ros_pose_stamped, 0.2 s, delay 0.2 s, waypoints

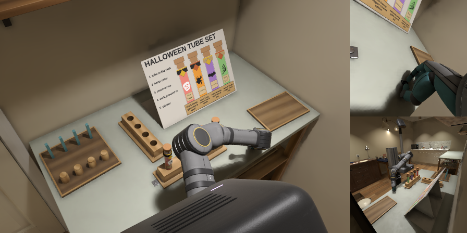R 338 -466 1, 4 -6 -100, 57 -82 8, 3, tips 14 27 90, 15 48 92, 5 37 57. Base. Camera -71 211 960, 55 -39 -74, -57 -82 0
pose: {position: {x: 0.3379, y: -0.4658, z: 0.0007}, orientation: {x: 0.953, y: 0.299, z: 0.010, w: 0.036}}
gripper: {position: 0.0029}
thumb: {thumb_x: 0.0142, thumb_y: 0.0268, thumb_z: 0.0905}
index: {index_x: 0.0152, index_y: 0.0478, index_z: 0.0923}
middle: {middle_x: 0.0053, middle_y: 0.0367, middle_z: 0.0570}
base: {forward: 0.0000, left: 0.0000, turn_left: 0.000}

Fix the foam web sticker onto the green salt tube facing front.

pose: {position: {x: 0.3386, y: -0.4654, z: 0.0052}, orientation: {x: 0.953, y: 0.302, z: 0.013, w: 0.034}}
gripper: {position: 0.0000}
thumb: {thumb_x: 0.0146, thumb_y: 0.0297, thumb_z: 0.0893}
index: {index_x: 0.0153, index_y: 0.0445, index_z: 0.0907}
middle: {middle_x: 0.0052, middle_y: 0.0367, middle_z: 0.0579}
base: {forward: 0.0000, left: -0.0009, turn_left: 0.000}
